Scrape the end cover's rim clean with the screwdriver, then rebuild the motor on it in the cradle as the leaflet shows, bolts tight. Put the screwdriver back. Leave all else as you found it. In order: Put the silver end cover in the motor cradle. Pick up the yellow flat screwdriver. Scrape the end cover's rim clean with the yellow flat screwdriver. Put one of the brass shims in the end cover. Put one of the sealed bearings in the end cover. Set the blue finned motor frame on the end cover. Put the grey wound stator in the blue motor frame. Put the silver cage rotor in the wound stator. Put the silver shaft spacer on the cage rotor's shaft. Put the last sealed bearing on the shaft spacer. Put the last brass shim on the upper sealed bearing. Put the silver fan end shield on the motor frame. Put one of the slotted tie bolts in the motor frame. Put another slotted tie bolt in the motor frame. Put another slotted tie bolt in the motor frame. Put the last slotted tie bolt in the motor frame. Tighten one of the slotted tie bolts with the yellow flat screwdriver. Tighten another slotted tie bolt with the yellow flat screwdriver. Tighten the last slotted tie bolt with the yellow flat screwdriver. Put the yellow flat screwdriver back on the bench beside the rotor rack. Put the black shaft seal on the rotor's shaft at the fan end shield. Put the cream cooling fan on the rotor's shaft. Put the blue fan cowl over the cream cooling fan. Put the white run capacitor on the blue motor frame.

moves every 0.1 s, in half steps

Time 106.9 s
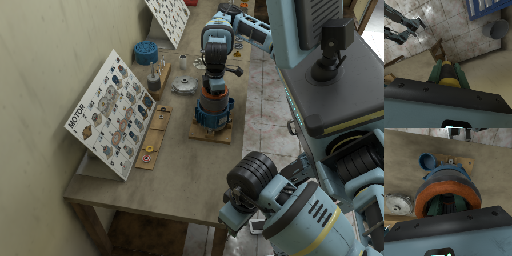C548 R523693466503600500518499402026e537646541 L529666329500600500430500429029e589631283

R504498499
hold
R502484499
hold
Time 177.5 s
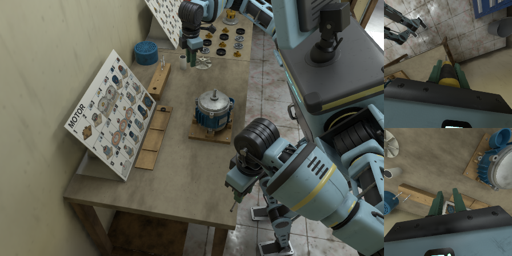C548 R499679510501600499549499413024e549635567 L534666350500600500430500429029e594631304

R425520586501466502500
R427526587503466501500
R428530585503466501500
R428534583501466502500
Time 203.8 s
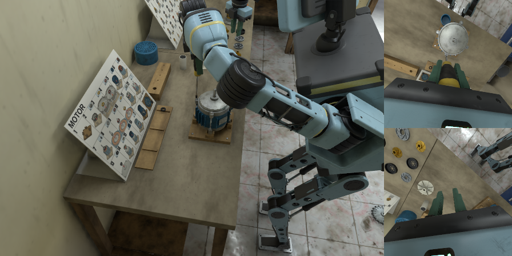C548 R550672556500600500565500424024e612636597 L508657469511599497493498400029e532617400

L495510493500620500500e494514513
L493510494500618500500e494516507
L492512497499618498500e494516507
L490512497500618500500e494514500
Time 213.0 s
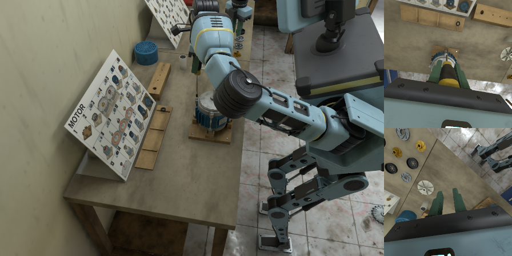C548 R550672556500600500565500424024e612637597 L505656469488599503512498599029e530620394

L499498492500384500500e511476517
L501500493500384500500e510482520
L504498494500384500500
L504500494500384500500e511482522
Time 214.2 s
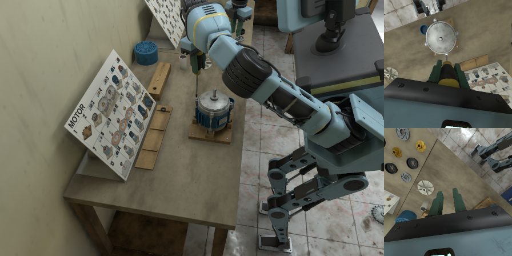C548 R550672556500600500565500424024e612637597 L507656468509599492443498418029e536610403

L502500506500394500500
L502498506500394500500e509484490
L502500506500388500500
L501500508500384500500e516474485
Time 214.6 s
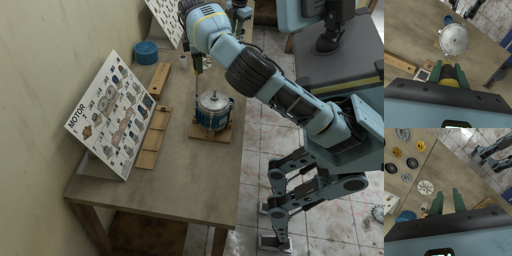C548 R550673556500600500565500424024e612637597 L507657469512599501523498403029e537608401

L497500508500384500500e518472486
L496498506500384500500
L495500504500384500500e523468488
L493498505501384502500
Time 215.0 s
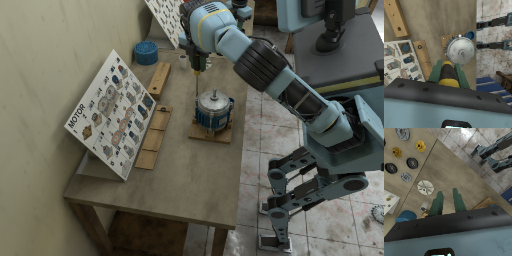C548 R550672556500600500565500424024e612636597 L507656470507599510590498456029e541601398

L493498505501384502500e535460501
L496506501500414500500e525474503
L497516499500462500500
L502520499500524500500e466536486
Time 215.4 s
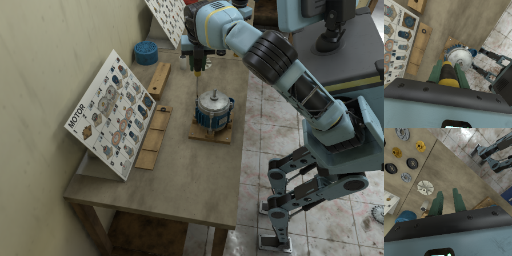C548 R550672556500600500565500424024e612637597 L506658470501599512600499502029e546596398

L504512499500578500500e446562478
L503512497499608498500
L502512495501618497500
L504512494502620499500e473540509
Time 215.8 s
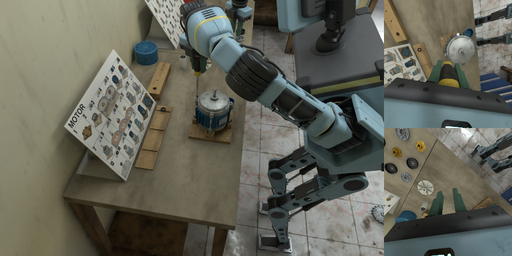C548 R550673556500600500565500424024e612637597 L507658470509599507571498430029e537607397

L501512493500620500500e481534512
L500512494500614500500e484528515
L498512494502608499500e490518513
L498512494502608499500e494512513
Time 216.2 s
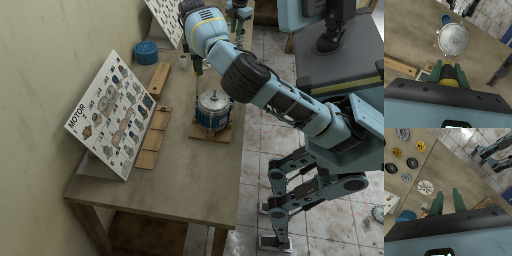C548 R550672556500600500565500424024e612636597 L508658469512599498496498400029e534612400

L496512495500612500500e493518514
L494512496500618500500e491520510
L491512495502620499500e490520502
L491512495502620499500e490516497
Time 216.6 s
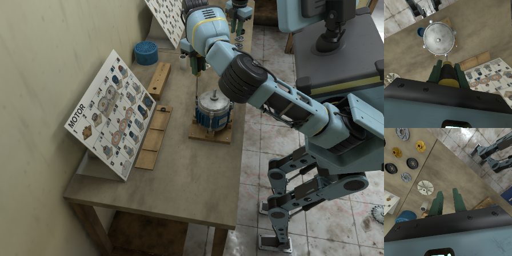C548 R550672556500600500565500424024e612637597 L507658468505599489421498439029e533614403

L490512497502618499500e491514495
L492512501502618499500e491516493
L490512502502620499500e487520490
L491512504500620500500e490518485
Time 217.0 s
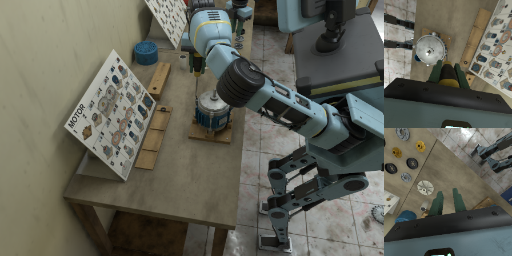C548 R550672556500600500565500424024e612637597 L506658467495599489403498523029e532617401

L491512506499620498500e490518485
L491512506501620497500e488520481
L492512507501618497500e489520478
L495512509501618497500e489522478
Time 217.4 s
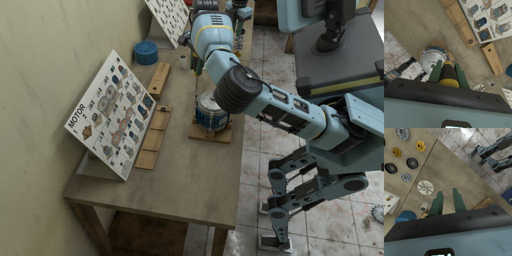C548 R550673556500600500565500424024e612637597 L505658468488599496457498590029e530619398

L497512510500620500500
L499512509500620500500
L499512509501618497500e487532484
L501512508501618497500e490528485
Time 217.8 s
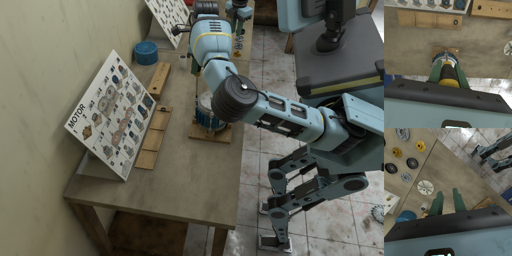C548 R550672556500600500565500424024e612637597 L505658469490599506543499590029e528624394

L503512507502616499500e489530489
L504512505502600499500e491526493
L501512502502558499500
hold
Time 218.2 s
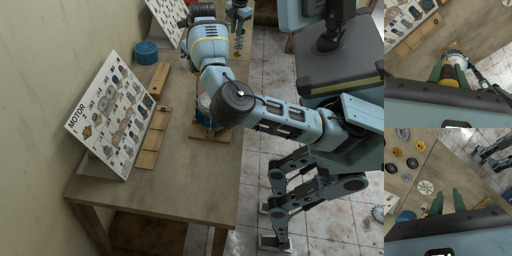C548 R550672556500600500565500424024e612636597 L506658470495599511585499553029e527628393

hold
L499502503
L498492501499494498500
L497490499500454500500e511468500
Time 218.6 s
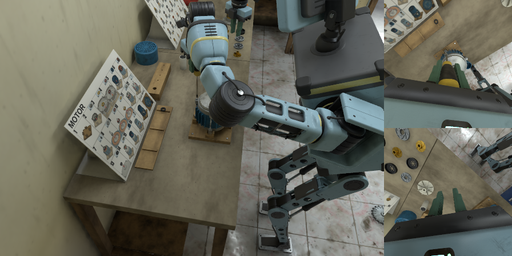C548 R550673556500600500565500424024e612637597 L505657470495599511581498558029e527627394

L496494495500412500500e516454498
L495496493500392500500
L495498493500386500500e511474511
L497500493500384500500e510476515
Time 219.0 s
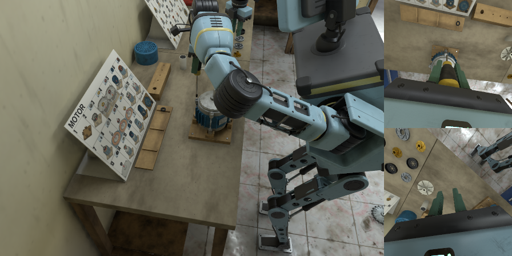C548 R550672556500600500565500424024e612636597 L505657469489599503513498599029e530620394

L500498494500382500500e513476516
L501500493500382500500
L503500492500384500500e512478519
L506500493500384500500
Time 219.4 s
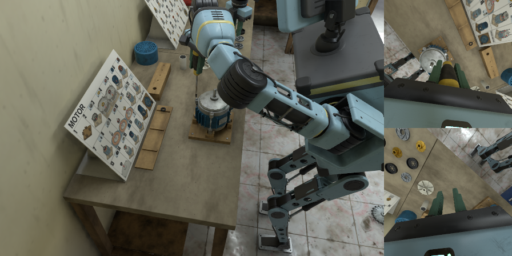C548 R550672556500600500565500424024e612637597 L505656468490599493431498572029e533615398

L507500495500384500500
L506502498500384500500e510486520
L508500499500384500500
L508498499500382500500e509488512
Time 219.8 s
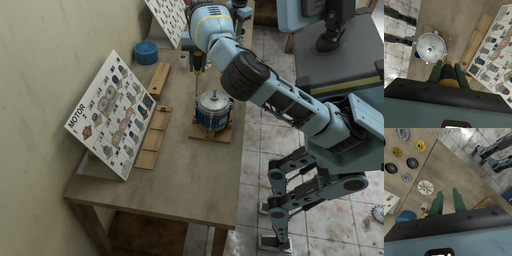C548 R550673556500600500565500424024e612636597 L507657468499599488400498492029e535612402

L506500500500382500500e508488510
L506500504500384500500
L506500504502386499500
L504500505502390499500
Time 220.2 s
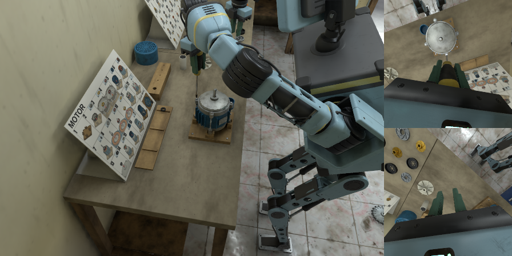C548 R550673556500600500565500424024e612637597 L507657468509599492443498418029e536610403

L504498505500394500500e507488491
L502500506500394500500
L501500508500388500500e513480488
L499498509500384500500e516474487
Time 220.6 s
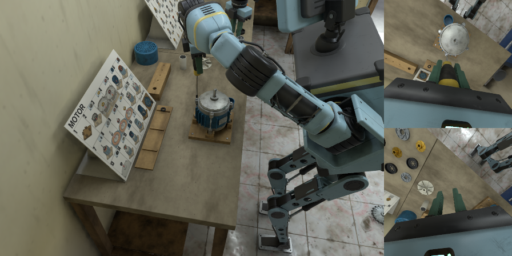C548 R550673556500600500565500424024e612637597 L507657469512599501523498403029e538607401

L499498507500384500500e518472486
L496500506500384500500
L493500505500384500500e524468490
L493498503500384500500e533460496
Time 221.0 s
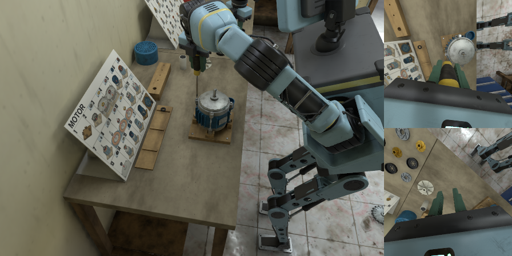C548 R550672556500600500565500424024e612636597 L507656470507599510590498456029e542601399

L494498502500384500500e535462501
L494508502500414500500
L498516501501462502500
L502516499500522500500e478522487
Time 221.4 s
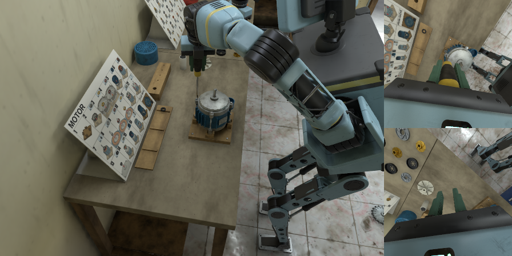C548 R550672556500600500565500424024e612637597 L506658470501599512600499502029e547595399

L504512499500578500500e460542486
L503512497499610498500e461546494
L504512494500618500500e466542501
L504512494500620500500e473538507
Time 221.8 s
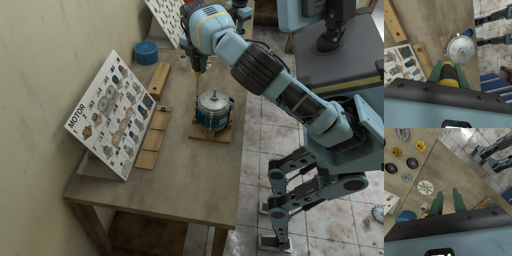C548 R550673556500600500565500424024e612636597 L507658470509599507572498430029e540603398

L501512493500620500500e477536512
L500512494500620500500e481532512
L499512492500618500500e484528513
L497512493502618499500e485526510
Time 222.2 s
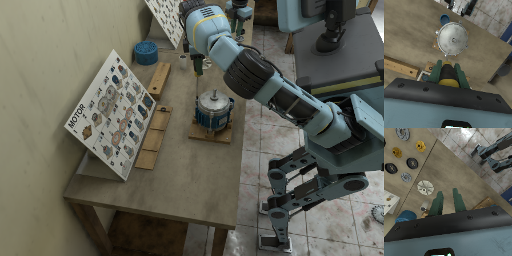C548 R550673556500600500565500424024e612637597 L508658469511599497491498400029e536609401

L495512493502620499500e486524508
L493512494502620499500e490518506
L492512497502620499500
L492512497500620500500
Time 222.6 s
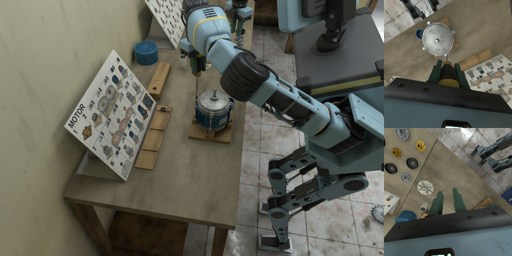C548 R550673556500600500565500424024e612637597 L507658467505599489417498445029e534613402

L491512499502620499500e489518494
L489512500501620497500e492514490
L490512502501618497500e491514488
L491512506502618499500e489518483
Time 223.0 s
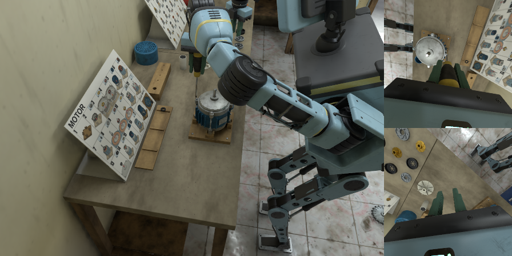C548 R550672556500600500565500424024e612637597 L506658467494599489404498529029e533615401

L491512506502620499500e487520479
L492512507501620497500e487522479
L495512509499620498500e487524479
L497512508499620498500e486528480
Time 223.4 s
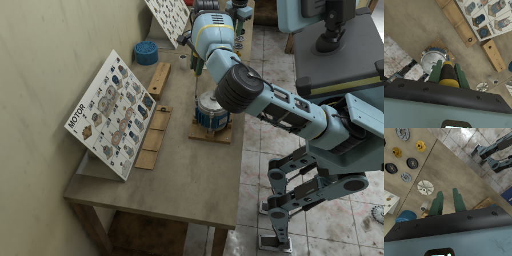C548 R550672556500600500565500424024e612637597 L505658468487599497463498593029e531618397

L497512508501618497500e485532478
L499512507501616497500e486530482
L501512508499616498500e488528487
L503512507499614498500e489528489
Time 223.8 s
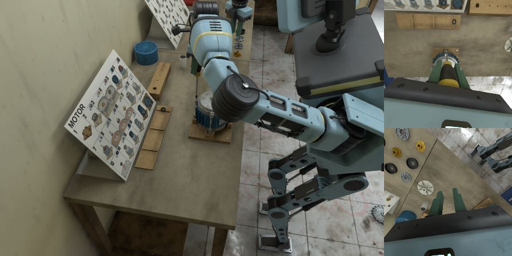C548 R550673556500600500565500424024e612637597 L505658469490599507547499588029e529623394

L502512506499614498500e489532489
L501512504501592497500e491528493
L501512502502548499500e494516496
hold
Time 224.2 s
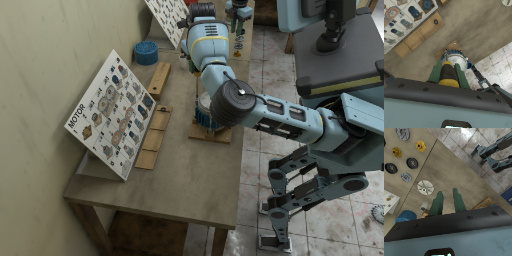C548 R550672556500600500565500424024e612636597 L506658470495599511585499553029e527627393

hold
hold
L498500501
L498492501499494498500
L497490499500454500500
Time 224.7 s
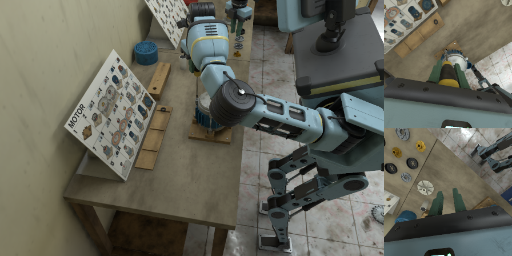C548 R550673556500600500565500424024e612636597 L505658470495599511584498554029e527626393

L496492495500412500500e508478503
L495498493500392500500e510474504
L495500493500384500500e510476509
L497500493500382500500e511476511
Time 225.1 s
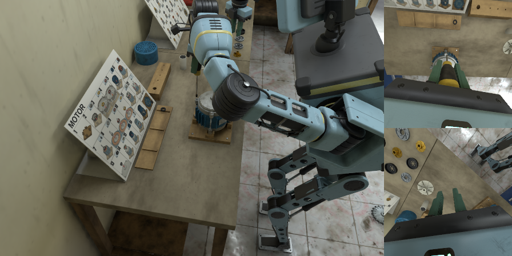C548 R550672556500600500565500424024e612637597 L505657469489599504523498597029e529621394

L499500492500384500500e510478515
L501500493500384500500e510480520
L503498492500384500500
L506498493500384500500e510482520
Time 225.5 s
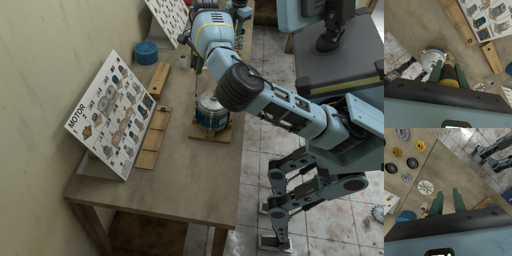C548 R550672556500600500565500424024e612636597 L505656468489599494439498579029e532617398

L505502496500384500500e510484520
L505500496500384500500
L507500497500384500500e508490514
L508500499500382500500e508488510
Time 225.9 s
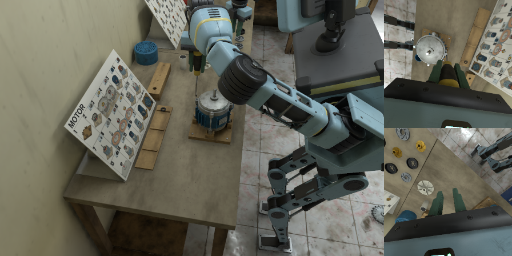C548 R550673556500600500565500424024e612637597 L506657467498599488400498503029e533614402

L507500501500382500500e509488505
L508500503502384499500
L507502506502384499500e506490498
L505498507500384500500e509484496
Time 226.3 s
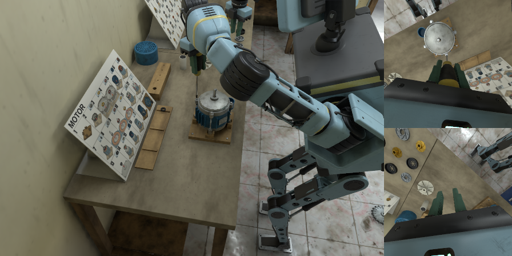C548 R550673556500600500565500424024e612637597 L507657468508599491435498424029e535612403

L505498507500384500500e508484493
L503500507500384500500e507486486
L500500506500384500500e511480485
L499500507500384500500
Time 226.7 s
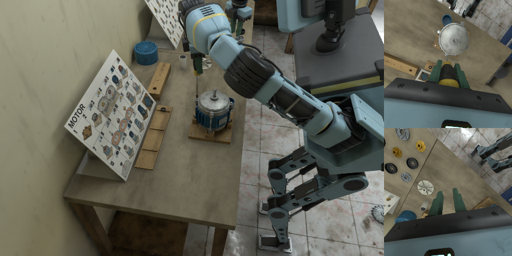C548 R550673556500600500565500424024e612637597 L508657469512599500518498402029e537608400

L497498508500382500500e519472484
L496498506500382500500
L495498504500384500500
L493500503500384500500e529464493
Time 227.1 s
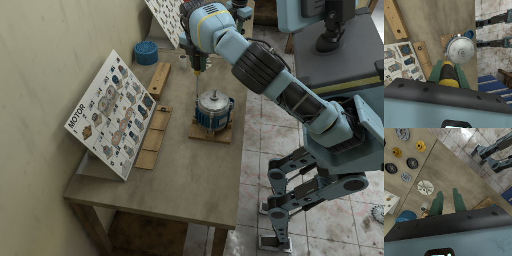C548 R550672556500600500565500424024e612637597 L507657470507599509588498452029e541602398

L493500503500390500500e535460501
L496508501501428502500e518478501
L500520500501478502500e495504493
L502518499500536500500e464542484
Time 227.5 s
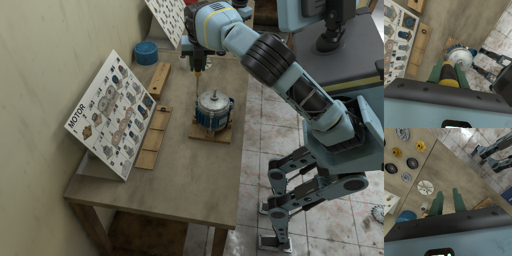C548 R550672556500600500565500424024e612636597 L506658470501599512600499504029e545597397

L504514499499584498500e454558486
L503512497499604498500e462552496
L504512494499608498500e471542503
L502512495500610500500e478534509
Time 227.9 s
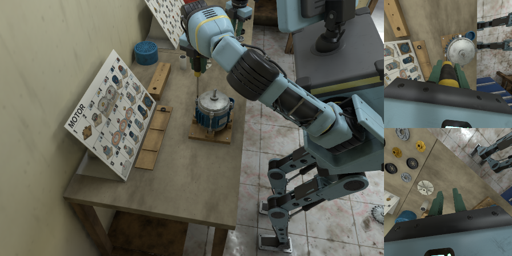C548 R550673556500600500565500424024e612637597 L507658470508599508579498439029e537607396

L501512493500610500500e481530512
L500512494500608500500e484528515
L498512494500606500500e492520512
L497512493500606500500e494514513
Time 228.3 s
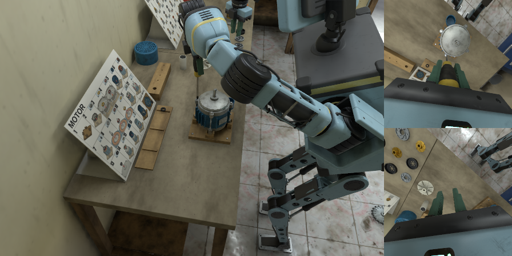C548 R550673556500600500565500424024e612637597 L508658469512599499510498401029e534612400

L495512493502608499500e493516509
L493512494502610499500e491518506
L494512496500610500500e491520504
L493512499500610500500e494516500
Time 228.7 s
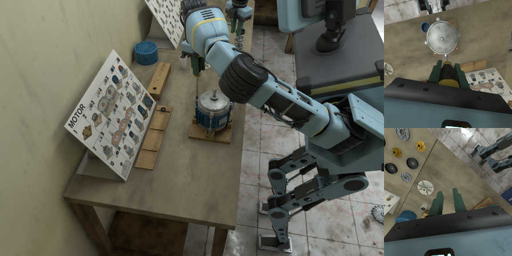C548 R550672556500600500565500424024e612637597 L508658468508599491435498424029e533614402

L493512499502610499500e492514497
L491512499502610499500e491516493
L492512501502608499500e492514490
L493502503502574499500
